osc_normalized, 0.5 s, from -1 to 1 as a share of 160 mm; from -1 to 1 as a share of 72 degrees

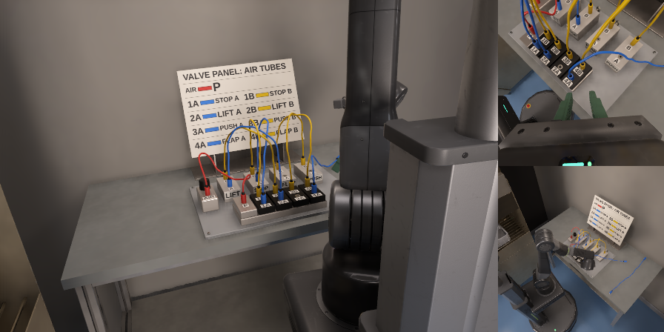R 425 -92 132, 27 41 -87, 84 -55 1, 31. Base. Camera -451 244 523, 92 -9 -38, -13 -99 -7

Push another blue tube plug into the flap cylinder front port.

[0.622, -0.518, -0.003, -0.299, 0.100, 0.361, 0.42, 0.000, 0.000, 0.000]
